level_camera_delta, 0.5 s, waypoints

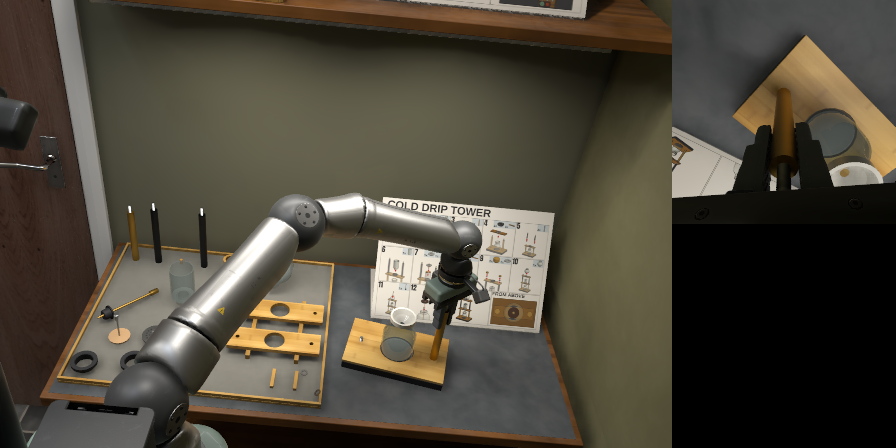R 316 986 1029, 0 100 0, -83 0 -56, 18. Base. Camera 1910, 5 59 81, 100 -8 0

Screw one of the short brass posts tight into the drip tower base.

R500501499500599501494 B500500500
